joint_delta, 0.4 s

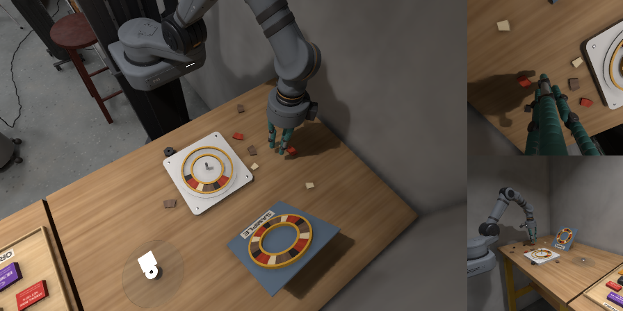R joints -38 26 28 102 -16 51 -11, 577 174 56, 11 -1 -99, 21 -98 3, 26. Torso joints 719. Base. Camera 785 -159 681, -37 28 -89, 57 82 2

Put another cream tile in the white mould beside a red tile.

R538568468561464479579495 B500500500
